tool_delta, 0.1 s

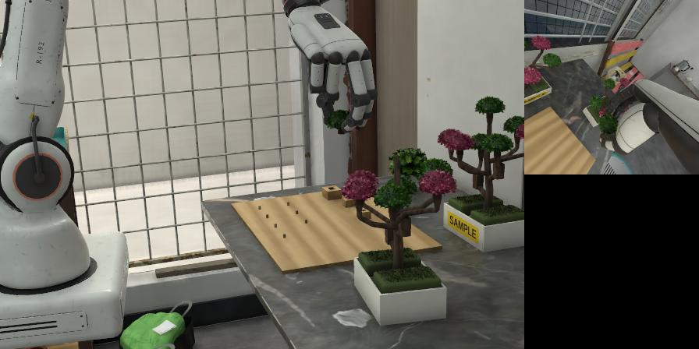R 124 262 1275, -2 100 3, 53 3 -85, 46, tips 21 32 177, 33 100 178, 9 99 178, -15 61 79, -31 59 72. Base. Camera 544, -1 27 96, 100 6 0

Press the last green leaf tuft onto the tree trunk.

R495548474498500503485t500516497i499493499m500492498r500500500l501500500
